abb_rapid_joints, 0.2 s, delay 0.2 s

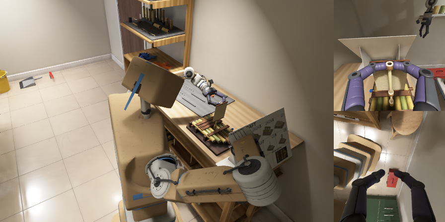R joints 141 38 -124 127 -71 30 -121, 311 -293 192, -4 -6 -100, 37 -93 4, 20, tips 0 -18 146, 0 18 147. L joints 66 54 -49 79 -53 44 140, 506 218 260, 24 -95 -20, -97 -25 -1, 10, tips 0 14 129, 0 -12 129. Torso joints 457. Base. Camera -109 -703 1010, 24 76 -60, 96 -29 1
T_ROB_R: MoveAbsJ [140.9,38.4,-124.2,126.9,-71.5,30.4,-120.7], vmax, fine, tool0;
T_ROB_R: g_MoveTo 19.9;
T_ROB_R: Set_thumb [0.0,-18.1,146.4];
T_ROB_R: Set_index [0.0,18.4,147.0];
T_ROB_L: MoveAbsJ [65.9,53.9,-48.9,78.5,-53.3,43.5,140.0], vmax, fine, tool0;
T_ROB_L: g_MoveTo 10.1;
T_ROB_L: Set_thumb [0.0,14.4,129.4];
T_ROB_L: Set_index [0.0,-12.3,129.3];
Set_torso [457.4];
Set_base [0.0,0.0,0.0];

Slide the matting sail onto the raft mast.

T_ROB_R: Set_index [0.0,18.3,147.0];
T_ROB_L: MoveAbsJ [65.5,53.8,-49.2,78.1,-53.1,43.8,139.4], vmax, fine, tool0;
T_ROB_L: g_MoveTo 0.0;
T_ROB_L: Set_thumb [0.0,3.9,123.6];
T_ROB_L: Set_index [0.0,6.2,117.4];
